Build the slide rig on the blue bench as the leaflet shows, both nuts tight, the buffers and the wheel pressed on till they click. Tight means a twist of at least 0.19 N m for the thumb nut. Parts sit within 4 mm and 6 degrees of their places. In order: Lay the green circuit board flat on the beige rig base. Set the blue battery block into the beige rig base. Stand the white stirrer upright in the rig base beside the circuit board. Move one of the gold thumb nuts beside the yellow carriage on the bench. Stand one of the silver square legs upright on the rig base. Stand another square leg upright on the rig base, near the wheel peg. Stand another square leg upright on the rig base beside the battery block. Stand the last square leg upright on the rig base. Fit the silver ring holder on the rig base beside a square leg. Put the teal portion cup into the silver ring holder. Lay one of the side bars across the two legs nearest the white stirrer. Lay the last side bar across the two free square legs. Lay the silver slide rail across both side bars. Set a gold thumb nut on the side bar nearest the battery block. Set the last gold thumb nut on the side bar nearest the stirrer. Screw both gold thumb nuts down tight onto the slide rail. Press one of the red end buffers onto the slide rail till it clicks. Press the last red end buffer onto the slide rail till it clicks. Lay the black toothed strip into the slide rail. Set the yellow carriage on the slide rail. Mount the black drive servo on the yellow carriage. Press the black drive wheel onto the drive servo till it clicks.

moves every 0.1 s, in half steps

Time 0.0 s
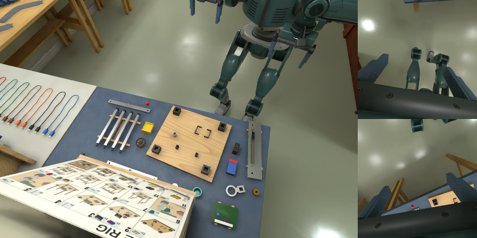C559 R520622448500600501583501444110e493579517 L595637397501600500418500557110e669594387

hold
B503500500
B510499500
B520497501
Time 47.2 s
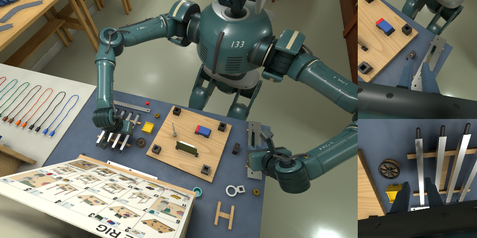C559 R432688345506597524402501519030e429614405 L554655314494576564600500510017e623612315

R484520491504522502500
R494516498502508502500
R498506500
R500500500500500500500
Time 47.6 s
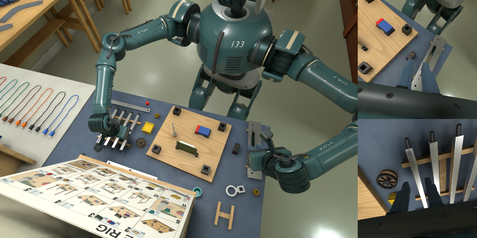C559 R430691344507596526404499529030e430616402 L554655314494576564600500510017e623612315

hold
R500502500
R500508504
R502518506e500498502
R502528508e498506504
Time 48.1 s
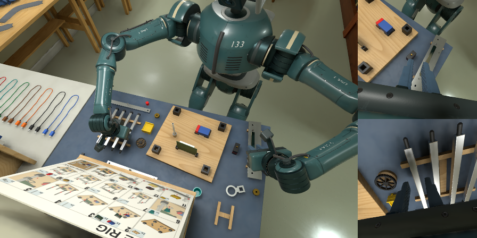C559 R430692345508596526404500530030e430617403 L554655314494576564600500510017e623612315

R504532508e498510500
R502530508e496514506
R502520504e498510502
R502510502
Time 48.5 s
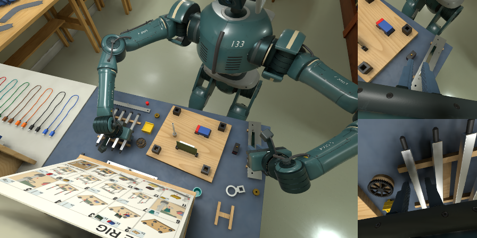C559 R430698346508596526404500529030e430619403 L554655314494576564600500510017e623612315

hold
R500500500
R500500500500500500470
hold
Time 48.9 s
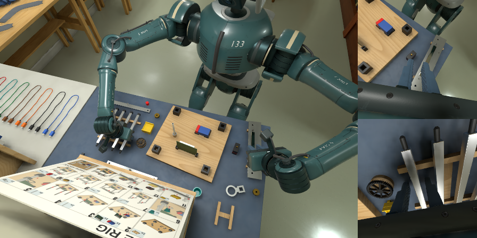C559 R430699346508596526404500529029e430619403 L554655314494576564600500510017e623612315

R500500500
hold
hold
hold
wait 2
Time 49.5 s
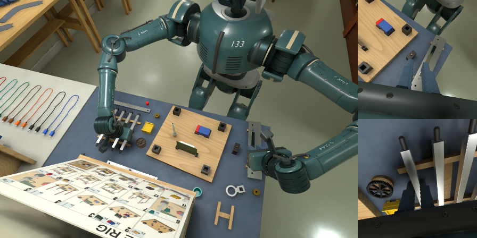C559 R430699346508596526404500529011e430619403 L554655314494576564600500510017e623612315

R500476500498498498500
R506452498496496494500
R523432489491488486500
R541426480485478475500
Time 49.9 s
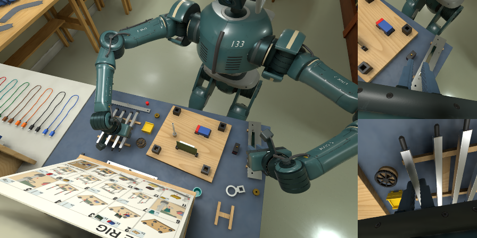C559 R432690346511597523403505526011e429615405 L554655314494576564600500510017e623612315

R554420471480472467500
R560420469476470465500
R562422469474470467500
R562420465472468467500
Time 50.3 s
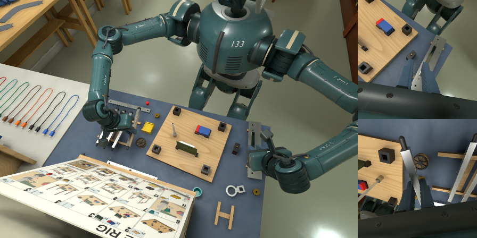C559 R444674340531594512405531502011e427612408 L554655314494576564600500510017e623612315

R562424457470470468500
R561430449466472468500
R557442437463472470500
R554454423461472472500
